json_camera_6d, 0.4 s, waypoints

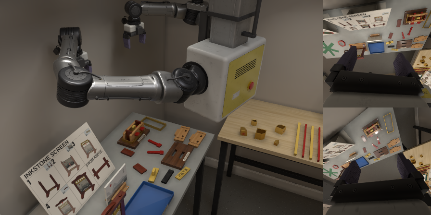R -140 -338 1518, 0 85 53, 69 -39 62, 94. L -350 -127 1211, 0 85 53, 69 -39 62, 94. Base. Camera 1114, 0 -85 -53
{"right": {"position": [-0.140, -0.338, 1.518], "rotation": [-0.728, -0.366, 0.580, 0.686, -0.388, 0.616], "gripper": 0.094}, "left": {"position": [-0.350, -0.127, 1.211], "rotation": [-0.728, -0.368, 0.578, 0.685, -0.388, 0.616], "gripper": 0.094}, "base": [0.000, 0.000, 0.000]}

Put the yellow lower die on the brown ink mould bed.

{"right": {"position": [-0.139, -0.338, 1.518], "rotation": [-0.727, -0.367, 0.580, 0.686, -0.387, 0.616], "gripper": 0.094}, "left": {"position": [-0.350, -0.127, 1.211], "rotation": [-0.728, -0.366, 0.579, 0.685, -0.387, 0.617], "gripper": 0.094}, "base": [0.025, -0.080, 0.177]}
